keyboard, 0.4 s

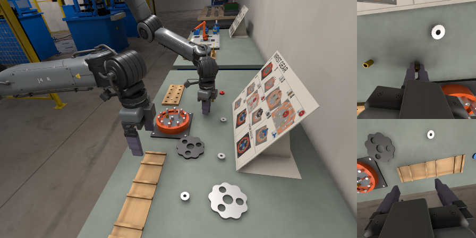R -127 349 388, 0 100 0, -18 0 -98, 94. L 95 485 710, 0 100 0, -46 0 -89, 13. Base. Camera 506, -4 59 80, 100 7 0

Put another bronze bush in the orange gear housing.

L> a21 r24 s13 e6 x13
